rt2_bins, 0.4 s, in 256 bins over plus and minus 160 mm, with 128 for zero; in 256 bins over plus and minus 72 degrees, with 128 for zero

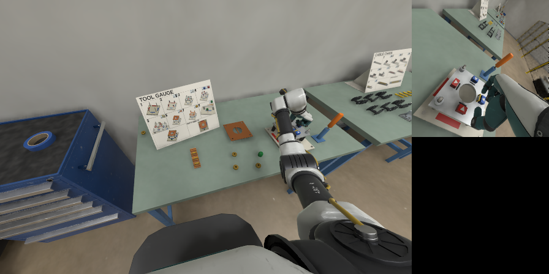R 506 -609 973, -1 1 -100, 2 -100 -1, 21, tips 17 22 107, 17 71 108, 6 44 74, -10 41 66, -21 39 60. Base. Head -12 48. Camera 77 -32 1502, 64 -13 -75, -21 -98 -1

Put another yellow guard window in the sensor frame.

0 127 131 130 128 128 128 200 128 128 128 128 128 128 128 128 128 128 128 128 128 128 128 97 185 143 128 128
